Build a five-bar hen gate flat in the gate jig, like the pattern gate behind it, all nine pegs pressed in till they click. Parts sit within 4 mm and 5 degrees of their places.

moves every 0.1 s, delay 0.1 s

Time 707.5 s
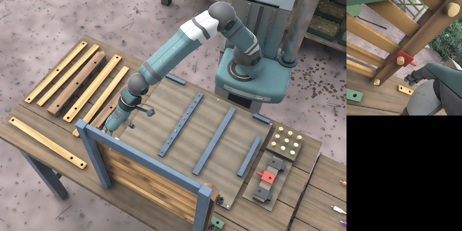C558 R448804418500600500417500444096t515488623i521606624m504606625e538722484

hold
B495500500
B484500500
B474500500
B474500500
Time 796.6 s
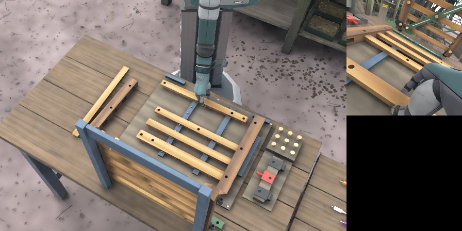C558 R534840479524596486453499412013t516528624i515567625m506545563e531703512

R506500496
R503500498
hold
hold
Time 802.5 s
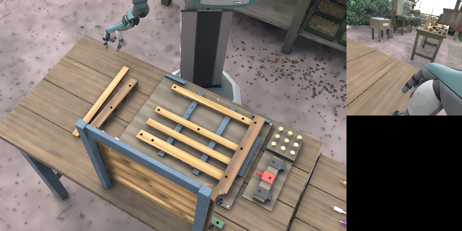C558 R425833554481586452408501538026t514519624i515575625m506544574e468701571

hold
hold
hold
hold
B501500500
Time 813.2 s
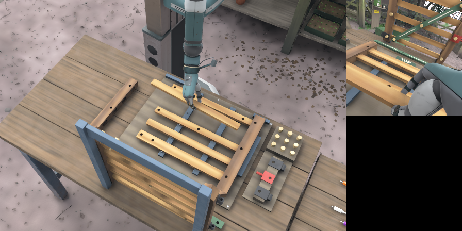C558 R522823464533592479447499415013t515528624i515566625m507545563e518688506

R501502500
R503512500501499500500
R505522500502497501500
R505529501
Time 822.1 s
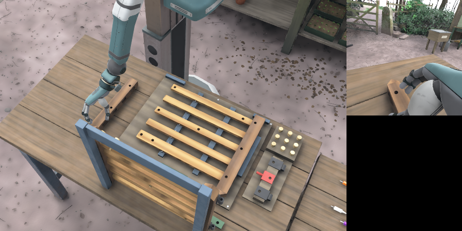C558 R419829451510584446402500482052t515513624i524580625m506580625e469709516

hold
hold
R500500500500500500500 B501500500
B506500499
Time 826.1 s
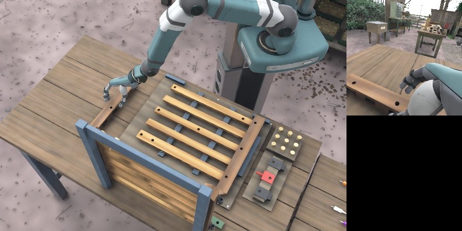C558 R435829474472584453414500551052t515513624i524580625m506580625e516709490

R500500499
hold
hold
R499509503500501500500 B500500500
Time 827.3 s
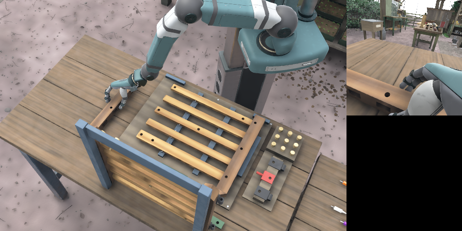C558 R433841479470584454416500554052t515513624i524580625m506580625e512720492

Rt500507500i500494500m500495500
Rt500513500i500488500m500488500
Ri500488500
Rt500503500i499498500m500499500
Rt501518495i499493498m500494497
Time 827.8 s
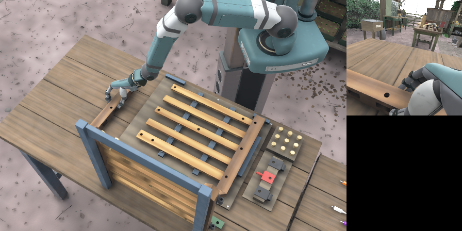C558 R433841479470584454416500554037t515521624i524573625m506574625e512720492

Rt503537486i498484495m500486494
Rt505546478i497477492m499479491
Rt505544479
Rt506545478i497473491m499475490
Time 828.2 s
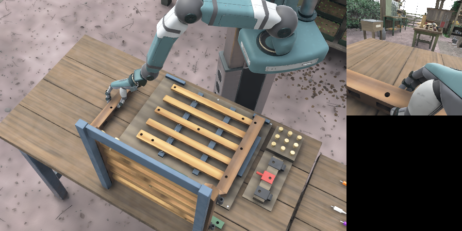C558 R433841479470584454416500554033t515524624i524573625m506573625e512720492

hold
hold
R500487500
R502474500
R508465500500500500500t506545478i497475492m499476491
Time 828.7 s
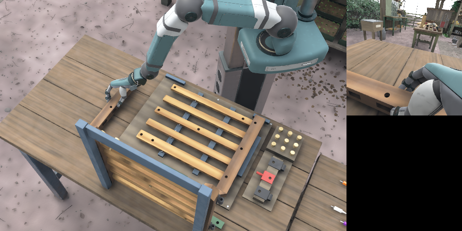C558 R433838479470584454416500554033t515524624i524572625m507572625e513718492

R516463501t506544479m499477491
R529473500501499500500t506543480i498476492m499478491
R541485499501499499500t505542481i498476493m499478492
R545491499501499499500t505541481
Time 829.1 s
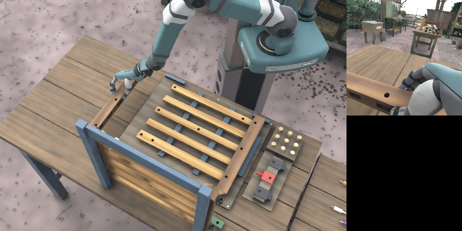C558 R443826479471584455415500553033t515524624i524572625m507572625e518704492

R546492500501499499500t505541482i497477493m498479492
R546493500501499499500t505540482i497478493
R544493499501499499500t505539484m499480493
R537494499t505538484i497479494
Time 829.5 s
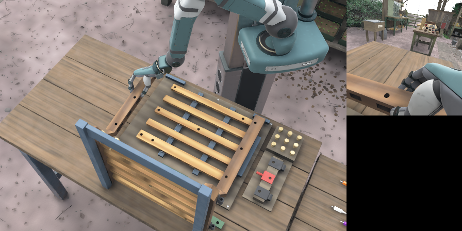C558 R463822480473585455414500552033t515524624i524572625m505572625e523694492

R529495499501499500500
R516497499
hold
hold
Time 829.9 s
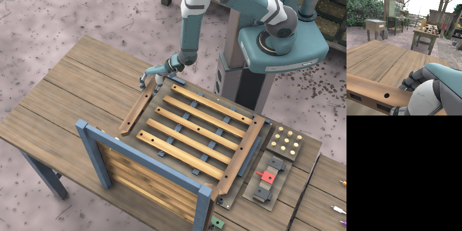C558 R473821480474586456414500551033t515524624i523572625m506572625e526690492

hold
R500499499499500500500
hold
R500504499
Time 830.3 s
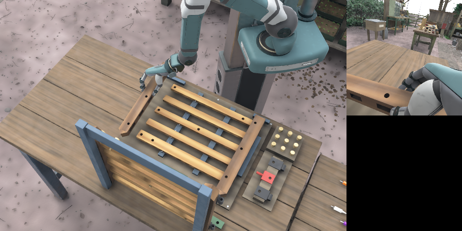C558 R473821480474586456414500551033t515524624i523572625m506572625e526690492

R500513499
R500520499
R500523500
R500522500
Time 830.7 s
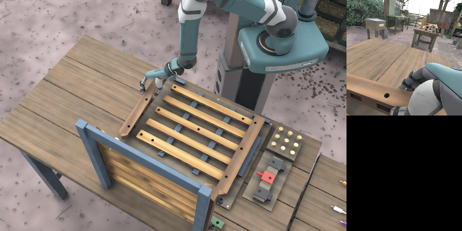C558 R473828480474586456414500551033t515524624i523572625m506572625e523695492

R501520500
R501517500
R501515500
R500511500
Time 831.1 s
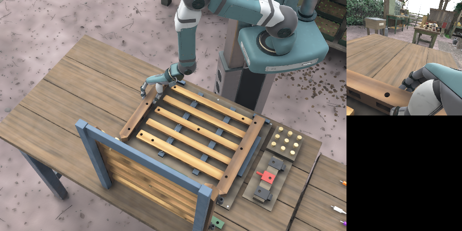C558 R473836480474586456414500551033t515524624i523572625m506572625e518704491

R500504500500500500500
hold
hold
Rt504537485i499479494m499481493
R503500502501499499500
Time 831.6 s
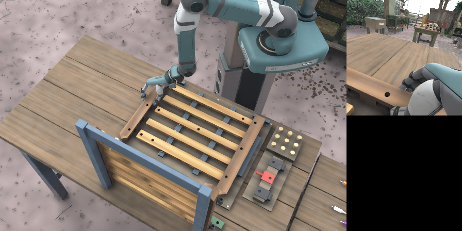C558 R473838480474586456414500551033t515524624i523572625m506572625e517707491

R507500504502499498500
R511499503502498498500
R512499499t503536486i497480494
R511500496500498500500
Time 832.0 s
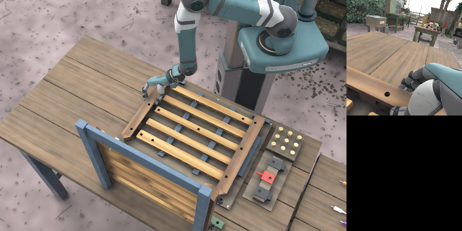C558 R475838481476587457413500550033t516524624i525572625m506572625e517706492

R510500495
R509499495499499500500
R508500495t503538485
R506500496499500500500
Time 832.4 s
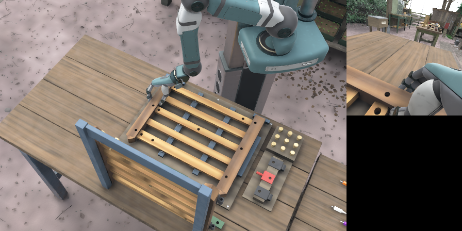C558 R479838479476587457413500548033t516523624i524572625m506572625e517706490

R504499497t504539484i498479494
hold
hold
hold
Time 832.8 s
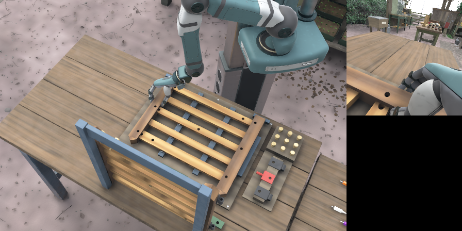C558 R481838478476586456413501549033t515523624i524572625m506572625e517706490

hold
hold
R500500499
hold
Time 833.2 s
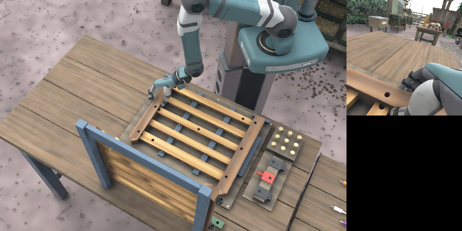C558 R481838478476586455412501548033t515523624i524572625m506572625e517706489

hold
hold
R501500500499501501500t504538484
R504500500497502502500
R508500499497502502500
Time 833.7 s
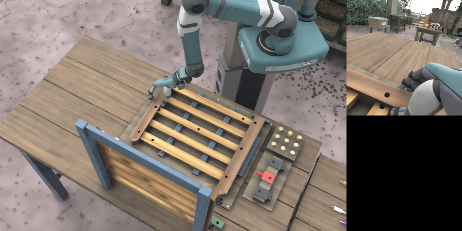C558 R481838477475586455413500549033t515523624i524572625m506572625e517707489

R510500498498501501500
R510500497498501501500
R509500497
R507500499499500500500
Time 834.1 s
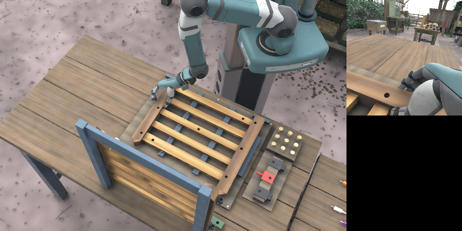C558 R485838476472583452414500551033t515524624i524572625m506572625e516709488

hold
hold
hold
R502500500t502529490i498484496m500485495
Rt501510498i499495499m500495499
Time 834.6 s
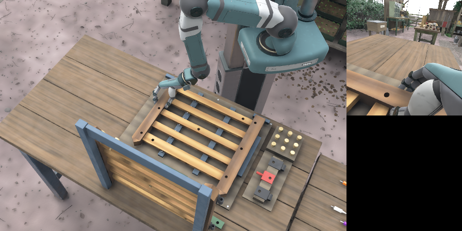C558 R486838476472583452414500551034t516524624i524572625m506572625e516709488

Rt500499500i500501500m500501500
Rt500497500i500503500m499503500
Rt500495500i500505500m499505500
Rt499486500i500511500m500512500
Rt499490500i499511500
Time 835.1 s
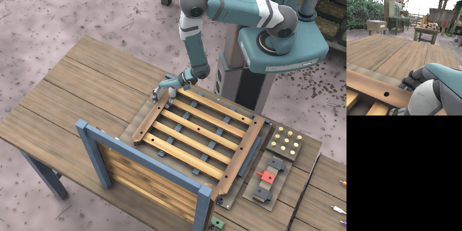C558 R486838476472583452414500551040t516521624i525576626m506576626e516709488

Rt500494500i499504500m501504500
Ri499498500m500497500
Rt500501500i500496500
hold
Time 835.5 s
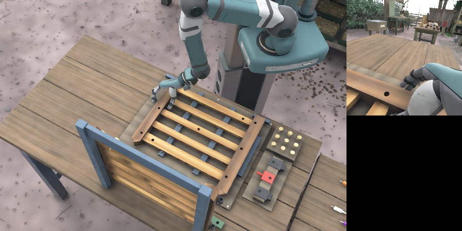C558 R486838476472583452414500551058t515511624i524584626m506585626e516709488

hold
R500491500
R500482500
R500479500
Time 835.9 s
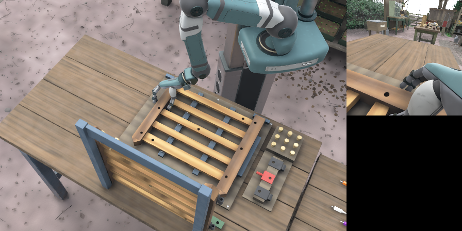C558 R486837476472583452414500551054t515512624i524581626m506581626e517708488

R500482500
R500490500
hold
R500499500
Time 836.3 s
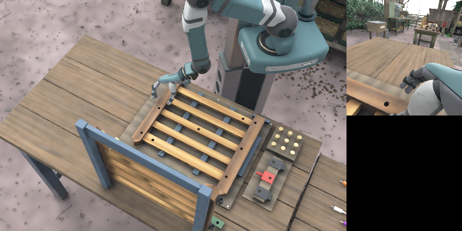C558 R486830476472583452414500551054t515512624i524581626m506581626e520700488

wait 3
Ri500501500m500499499
Rt500495501i498507501m500489495
Rt500486501i495516501m499473481
Rt500479499i494521498m499466463
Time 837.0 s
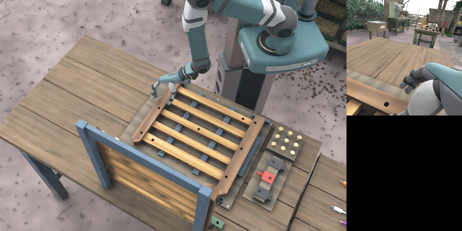C558 R486830476472583452414500551054t515512624i524582626m506580625e520700488

Rt500481498i493516497m500474459
hold
hold
Rm501499494
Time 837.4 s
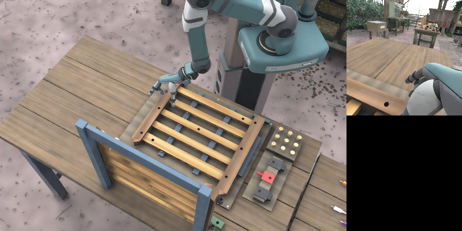C558 R486830476472583452414500551069t515490624i517604624m505544585e520700488

Rm501501495
R498500493502497500500t500516501i500489501
R496501481505491499500i500489502
R494501467508485499500t500514501i500487501
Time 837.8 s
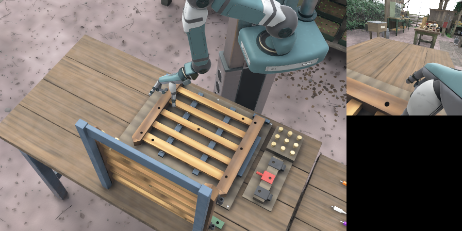C558 R486830476472583452414500550071t515488623i515605624m506543575e520700488

R492501454511479500500t500511500i500488500
R493501446513475500500t500513500i500489500
R496501442514474500500t500513500i500489500
R499501441513474501500t500510500i500489500
